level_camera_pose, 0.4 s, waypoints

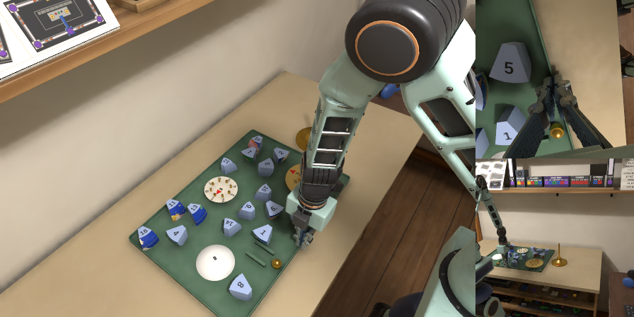R 145 766 445, 0 100 1, 78 1 -62, 2. Base. Camera 791, -2 72 70, 100 3 0
R536691361500600501578501438002 B500500500

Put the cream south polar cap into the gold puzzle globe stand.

R537691361500600501578500438000
